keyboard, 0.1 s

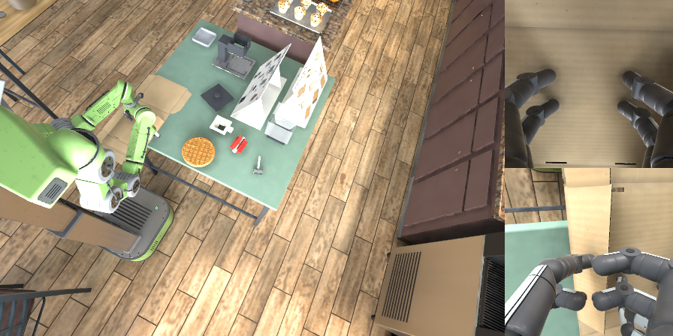R -426 1266 667, -23 97 11, -87 -26 41, 0, tips 0 0 147, 18 11 108, -18 11 108, -18 -11 108. L -485 1286 777, 0 100 0, 90 0 -43, 67, tips 18 41 147, 18 -42 147, -18 -41 147, -18 41 146. Base. Camera 2064, 10 92 37, 99 -11 0

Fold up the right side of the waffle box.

R> d4 r2 s2 L> z2
